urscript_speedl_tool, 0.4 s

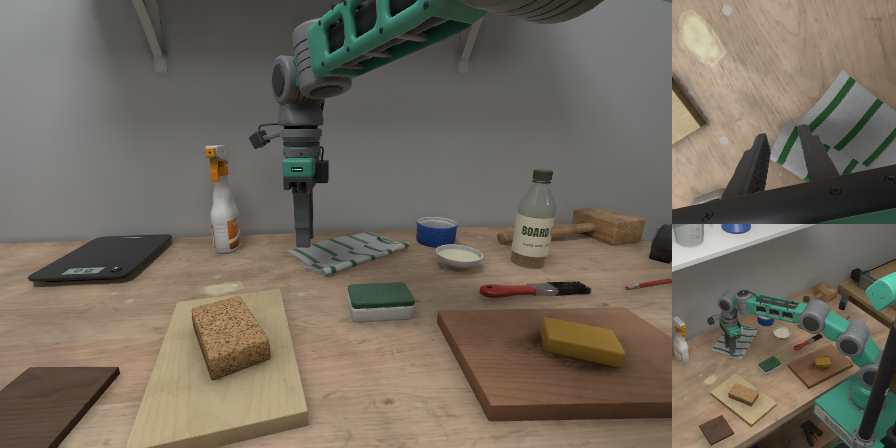R -58 202 576, 0 100 0, 5 0 100, 34. Camera 1150, 0 30 95, 100 1 0

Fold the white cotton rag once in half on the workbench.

speedl(in_tool([-0.013, 0.011, 0.090, -0.02, 0.00, -0.03]), a=5)
rq_move(163)
